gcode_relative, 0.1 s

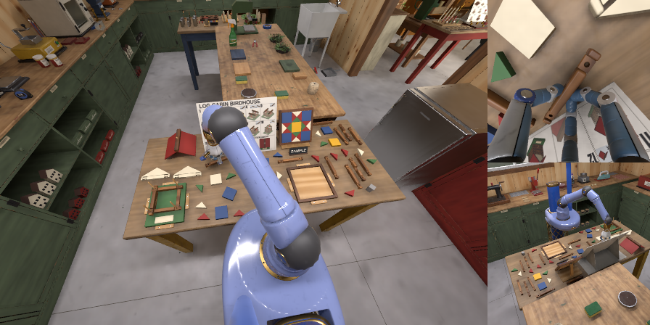R 557 211 34, 0 0 -100, 95 33 0, 9, tips 0 -18 145, 5 8 141, -5 8 142. Base. Head -8 55. Camera 12 141 767, 57 -8 -82, -14 -99 0

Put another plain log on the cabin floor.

G91 G1 X-13.3 Y14.9 Z10.3 A-0.2 B0.0 C7.5 S18.4
